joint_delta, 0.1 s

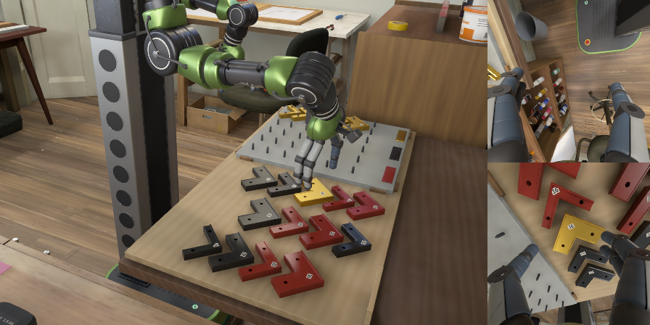R joints 11 10 87 40 -91 100, 542 -241 963, 0 0 -100, -32 -95 -1, 95, tips 0 -57 146, 12 56 147, -12 56 146. L joints -11 -51 133 1 -106 -3, 136 202 956, 26 -10 -96, -94 22 -27, 126, tips 0 75 145, 12 -74 147, -12 -74 147. Torso joints 801. Base. Camera 713 -1052 1420, -35 81 -48, 91 41 3

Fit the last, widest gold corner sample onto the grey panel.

R524508468498502465501t500500500i500501501m500500500 L501500500499500499500 B500500500
